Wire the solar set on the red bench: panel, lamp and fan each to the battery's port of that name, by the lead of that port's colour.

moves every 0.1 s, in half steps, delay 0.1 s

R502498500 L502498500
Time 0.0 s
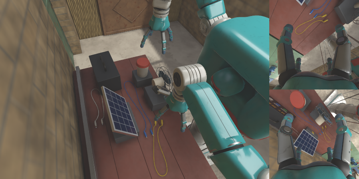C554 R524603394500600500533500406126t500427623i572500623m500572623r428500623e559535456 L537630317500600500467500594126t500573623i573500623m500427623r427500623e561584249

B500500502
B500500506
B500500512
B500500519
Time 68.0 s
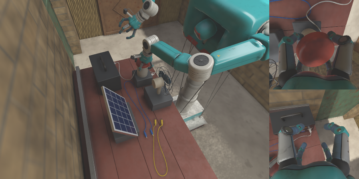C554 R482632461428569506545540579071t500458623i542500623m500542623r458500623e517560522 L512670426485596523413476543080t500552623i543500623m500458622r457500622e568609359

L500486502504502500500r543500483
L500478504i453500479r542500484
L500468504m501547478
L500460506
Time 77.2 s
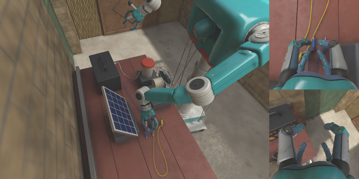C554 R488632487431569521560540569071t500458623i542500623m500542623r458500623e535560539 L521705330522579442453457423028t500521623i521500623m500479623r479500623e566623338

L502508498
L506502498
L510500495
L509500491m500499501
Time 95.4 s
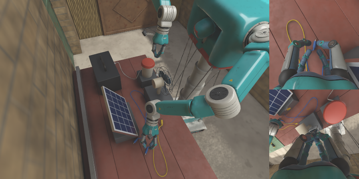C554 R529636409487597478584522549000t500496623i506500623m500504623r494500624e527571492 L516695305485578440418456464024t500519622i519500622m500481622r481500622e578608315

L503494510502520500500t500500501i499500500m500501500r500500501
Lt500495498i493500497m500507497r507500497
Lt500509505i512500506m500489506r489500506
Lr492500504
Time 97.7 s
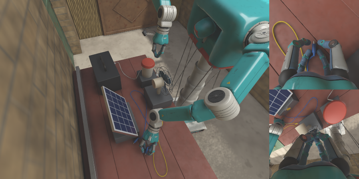C554 R529636409487597478584522549000t500496623i506500623m500504623r494500624e527571492 L515707301477579443413456475027t500521623i521500623m500480623r480500623e578615318

Lt500495500i495500500r504500501
R502496500 Lt500495500i495500500m500505500r504500500
Lt500495500i495500500m500501500r500500501
Lt500495500i495500500r499500500
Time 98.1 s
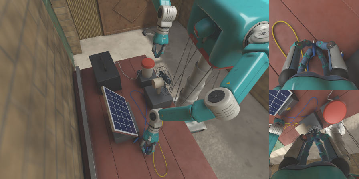C554 R530636409487597478584522549000t500496623i506500623m500504623r494500624e527571492 L515707301477579443413456475017t500515623i515500623m500484623r484500623e578615318

Lt500495500i494500500m500499500
Lt500495500i494500500
Lt500495500i494500500
Lt500495500i494500499
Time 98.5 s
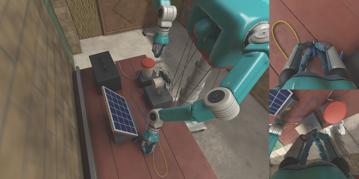C554 R529636409487597478584522549000t500496623i506500623m500504623r494500624e527571492 L515707301477579443413456475011t500509623i509500624m500484623r484500623e578615318

Lt500495500i494500499
Lt500497498i494500497m500504498r504500498
Lt500486490i479500485m500521488r520500489
Lt500476480i466500469m500534474r533500475
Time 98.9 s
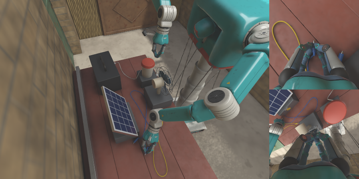C554 R529636409487597478584522549000t500496623i506500623m500504623r494500624e527571492 L515707301477579443413456475007t500506623i506500623m500486622r485500622e578615318

L502498500t500472475i462500459m500538466r538500467
L502500500t500475478i463500461m500535469
hold
Lm500535468r535500468
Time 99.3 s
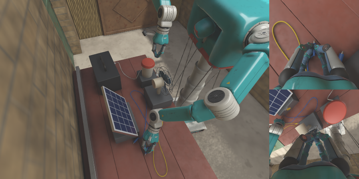C554 R530636409487597478584522549000t500496623i506500623m500504623r494500624e527571492 L515707301477578442414456476002t500503620i505500623m500488622r487500621e578615318

hold
hold
L502502500
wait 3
L502500502
L502492502
L502480500
L502460500t500478482i465500465m500533472r533500472
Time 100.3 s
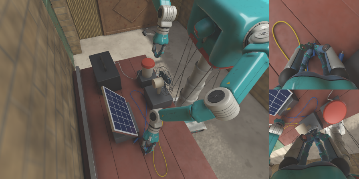C554 R529636409487597478584522549000t500496623i506500623m500504623r494500624e527571492 L515707301477579443413456475001t500503620i505500622m500488622r487500621e578614317

L502444500t500483488i471500475m500527481r527500481
L502440500t500484488
L502446500
L502468500
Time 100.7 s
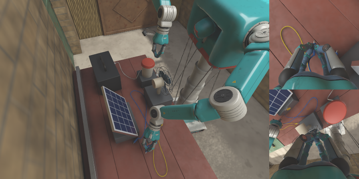C554 R529636409487597478584522549000t500496623i506500623m500504623r494500624e527571492 L515696301477579443413456476002t500503620i506500623m500488622r487500621e580606313

hold
hold
hold
hold
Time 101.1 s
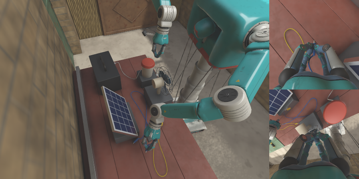C554 R529636409487597478584522549000t500496623i506500623m500504623r494500624e527571492 L515694301477579443413456475002t500503620i506500623m500488622r487500621e580605313

R515498481494494500500 L502470502
R527502460488486501500 L506442506502500502500
R542500435482478507500 L519422521511504507500
R551496418477474512500 L537418540521508513500
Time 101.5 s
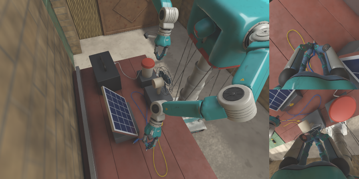C554 R534636400488594469579528555000t500496623i506500623m500504623r494500624e528573487 L516684303474580446414455475002t500503620i506500623m500488622r487500621e584598308

R547496423474482508500 L560440556532510524500t500482487i469500473m500528479r529500479
R532500442476492500500 L579466569538514535500t500480484i466500469m500531475r532500475
R516500467486498497500 L585482574533528536500t500478481i464500464m500534470r534500471
R505496490494500498500 L581486575520542533500t500477479i463500461m500535468r535500468
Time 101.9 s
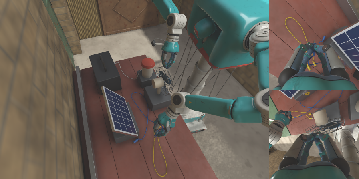C554 R541636387489588454573538556000t500496623i506500623m500504623r494500624e529577481 L531675317451582470422443474001t500503620i506500623m500488622r487500621e605590298

L575492575512550529500
L569496575508552526500
L566504584505550522500t500477480
L564510590503546520500
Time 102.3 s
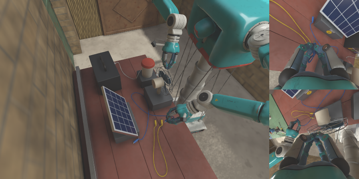C554 R541636387489588453573539556000t500496623i506500623m500504623r494500624e529577481 L546675335430571498429430498001t500502620i505500622m500488622r487500621e621591294

L559518596503540518500t500479482i465500465m500533471r533500472
L553522601505532514500t500484488i471500475m499527480r527501481e498552502
L549528605505520510500
L545530605502510506500
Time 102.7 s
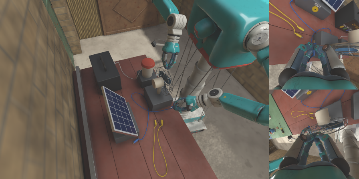C554 R541636387489588453573539556000t500496623i506500623m500504623r494500624e529578481 L557680357424563517438422511001t500502620i506500623m500488622r487500622e621602295

L541536607502506504500
L537538608
L533542606500500500500
L529544602
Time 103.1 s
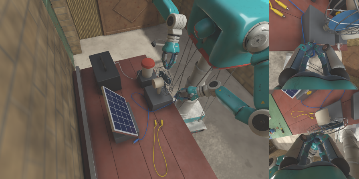C554 R541636387489588453573539556000t500496623i506500623m500504623r494500624e529577481 L565689380424562519439421512001t500503620i506500623m500488622r487500622e615627304

L518542585
L506536560t500483487i469500473m500528478r528500479
L502520532t500480484i466500468m500531474r531500474e486530529
Lt500481485i467500470m500530475r530500476
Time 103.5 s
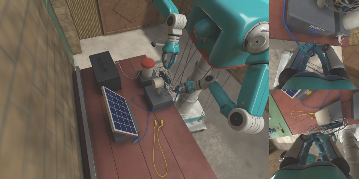C554 R541636387489588453573539556000t500496623i506500623m500504623r494500624e529577481 L567697394424562519439421512001t500502620i506500623m500488622r487500622e612642314

Lt500480484i467500468m500531474r531500474
Lt500478481i464500463m500534469r534500470
R502498500 L498496500t500479483i465500466m500533472r533500473
R504506498 L485500491502496498500t500484488i471500475m500527480r527500480
R504514496 L473502484502494496500
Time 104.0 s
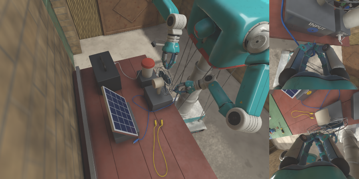C554 R541637387489588453573539556000t500496623i506500623m500504623r494500624e529578481 L567697394424562519439422512001t500502620i506500623m500488622r487500622e611642314

R504516496 L473500484
R504512498 L479498489
R504508500 L486498495
R502508502 L492498497
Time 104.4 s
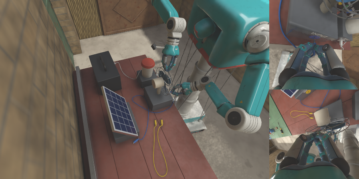C554 R542640386489588453573539556000t500496623i506500623m500504623r494500624e529580480 L561698391425563518438423510001t500502620i506500623m500488622r487500622e609639313

R502510502 L494498498
R502512500i462500460 L494498498
L496498498
R504512500 L498498498
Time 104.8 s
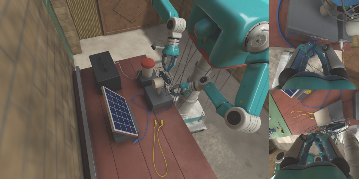C554 R541640386489587453573539556000t500496623i506500623m500504623r494500624e529580480 L560698390424563518438422510001t500502620i506500623m500488622r487500622e608639313

hold
hold
hold
R504516500 L496496498
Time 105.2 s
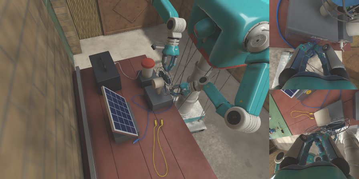C554 R541640386489587453573539556000t500496623i506500622m500504623r494500624e529580480 L559698390425563518438423510001t500502620i506500623m500488622r487500622e608639313

R504518500 L492498499
R504520500 L488498497t500483487i469500473m500528478r529500478
Ri462500461 L486498495t500480484i466500468m500531474r532500474
L482498495t500478481i464500463m500534469r534500470
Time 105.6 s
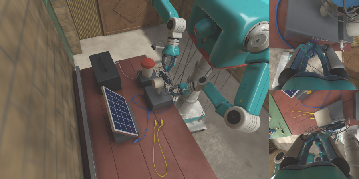C554 R541640386488587452573540555000t500496623i506500622m500504623r494500624e529580480 L558698390425564518437423510001t500502620i506500623m500488622r487500622e607639313

L480498493t500477480i463500461m500535467r535500468
hold
L484498495
Rm500462460
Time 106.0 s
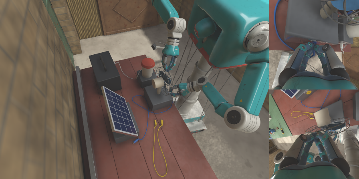C554 R541640386488587452573540555000t500496623i506500622m500504623r494500624e529580480 L557698390425564518437423510001t500502620i506500623m500488622r487500622e607638313

hold
Lt500478480i463500462m500535468
R504518500 L492498499t500486488i472500475m500528479r528500479
R504516502 L496498498t500503498i494500493m500509494r510500494
R504512502 L498496500t500516503i512500500m500494501r495500501
R504510502r539500459 L500496500t500517504i514500501m500491502r492500502
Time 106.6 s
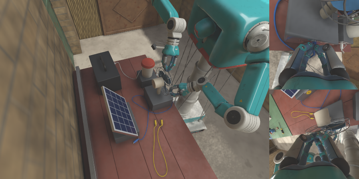C554 R541640386489587452573540555000t500496623i506500622m500504623r494500624e529580481 L557698390425563518437423510004t500505619i507500622m500488621r487500622e607638313

R504508502t500522482i470500474m500470473r532500472 L502498502m500490502r491500502
R504504502t500505494i489500492m500490491r512500490 L504496502t500508502m500492501
R504500502t500492500i506500500m500507500r495500499 L506492502t500507502i506500501m500497500r497500500
R502492500t500491500i507500500m500509500r493500499 L510484499t500506502i505500501m500501500r501500500
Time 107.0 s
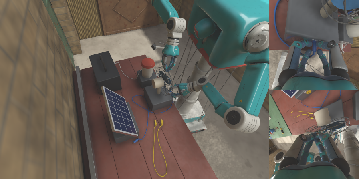C554 R542640386489588453573539556000t500495622i507500622m500505622r493500623e529580480 L558698390425563518437423510025t500517622i518500623m500478623r478500623e608639313

R502482500i506500501m500507501 L518472497t500506502i503500501
R502472500 L526462496t500503501i500500501
R502466500r498500501 L534454496t500499500i499500500
R503462508500498498500 L537454485498500500500
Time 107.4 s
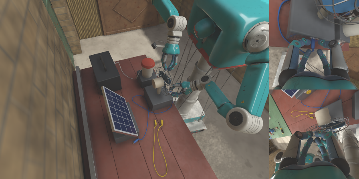C554 R542636386489588453573539556012t500487623i513500623m500512623r487500623e530577481 L562692389424563518438423510030t500523624i521500624m500480623r480500623e610636311

R511452541499490490500 L533482450492500503500t500497499
R523440579497482482500 L526512412484500503500
R529434602495478480500 L527522390480502501500e547426453
R531434608493476482500 L532520384480504497500t500495500i495500500m500504500r505500500e547416455
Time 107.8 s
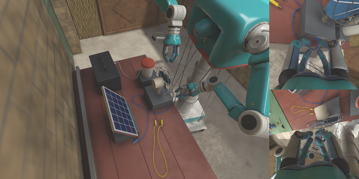C554 R545626397501587451571533562013t500486623i513500623m500513623r486500623e526574497 L569690376424563513439423516027t500520623i520500623m500480623r480500623e619625302

R528444592493480486500e495492603 L536514381480502495500t500495500m500505500e550414463
R523458571493484492500 L538508381480500493500t500495500i495500500m500505500r506500500e548416473
R515474539 L540504379479498491500t500496499i494500498m500506498r506500498e545416479
L538502381479498491500t500488494i483500491m500517491r517500491e541422487
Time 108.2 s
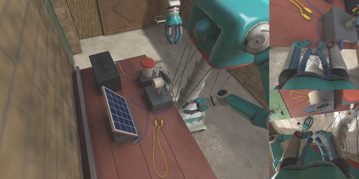C554 R551615415515584448565532569013t500486623i513500623m500513623r486500623e525573514 L576694349427568503436429529017t500515623i516500623m500484623r485500623e630606295

R500496500 L538500381481496491500t500496499i494500498m500505498r506500498e538430493
L540498385483494491500t500493496i489500494m500511494r511500494e534436498
L536496405485494491500t500505503i506500504m500494504r493500504
L529494424489494493500i506500503
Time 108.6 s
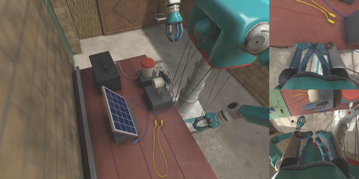C554 R551615416515584448565531570013t500486623i513500623m500513623r486500623e525573514 L585694324431572492430438536003t500509621i507500620m500492620r493500620e637592294

L517498459494496496500
hold
hold
hold
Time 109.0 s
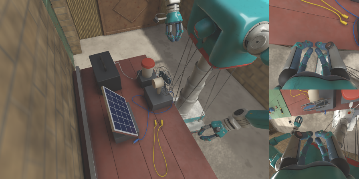C554 R551615416515584448565531569013t500486623i513500623m500513623r486500623e525573514 L588694316433574487428441537013t500513623i513500623m500487623r487500623e638590294

hold
B500500499
B501500493
L502496500 B503500480
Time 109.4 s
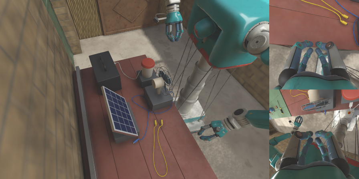C554 R551615416515584448565531569013t500486623i513500623m500513623r486500623e525573514 L587694317433574488428441537014t500514623i513500623m500486623r486500623e637590294

L500496500 B504500464
B506499450
B508498440
R498498502 L496498500 B509497433
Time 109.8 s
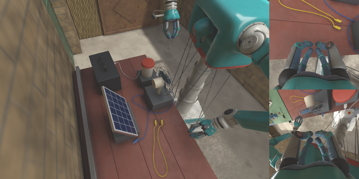C554 R545615425508584447573531560013t500486623i513500623m500513623r486500623e533573526 L569694321432573497434441546014t500514623i513500623m500486623r486500623e615590293

B509495428
B509493429
B510491434
B509489443
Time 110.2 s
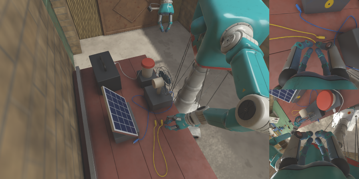C554 R539615441495584446585531542013t500486623i513500623m500513623r486500623e550573542 L537694335433574512446441560014t500514623i513500623m500486623r486500623e577590296

B509487451
L504498500 B508485458
B507484470
B505483483
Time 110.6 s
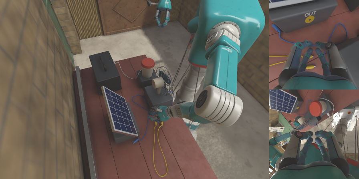C554 R536615452488584447590531529013t500486623i513500623m500513623r486500623e562573550 L520694347436574521455441567014t500514623i513500623m500486623r486500623e554590303

L502496498 B503482494
L506496496
hold
R500498500
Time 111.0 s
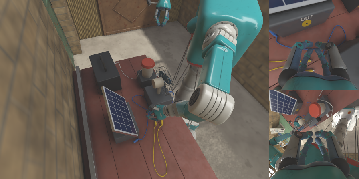C554 R536615452487584447590532529013t500486623i513500623m500513623r486500623e562573550 L520694347436574522455441567014t500514623i513500623m500486623r486500623e552590303

hold
hold
hold
L501498478496500500500 B500500500
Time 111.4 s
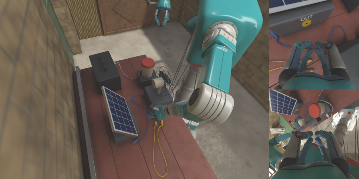C554 R536615452487584447591531529013t500486623i513500623m500513623r486500623e562573550 L520694347436574522455441567014t500514623i513500623m500486623r486500623e552590303

R500498500 L497498454494498498500
L497498430490496499500
L494500412486496497500
L493502404484498497500
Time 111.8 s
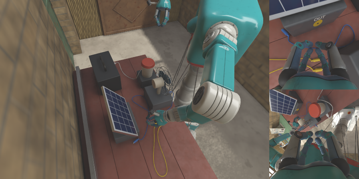C554 R536615452487584447591531529013t500486623i513500623m500513623r486500623e562573550 L519695333436576515453447571014t500514623i513500623m500486623r486500623e555585302

L493500404484498497500
L497500420486498495500
L496498436488500497500
L496496464494500498500
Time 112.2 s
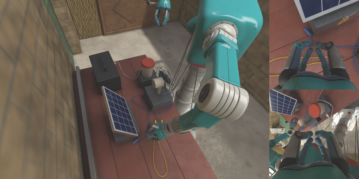C554 R536615452487584447591531529013t500486623i513500623m500513623r486500623e562573550 L517696315438579506451456575014t500514623i513500623m500486623r486500623e557582302

hold
hold
hold
hold
L486510505500498500500
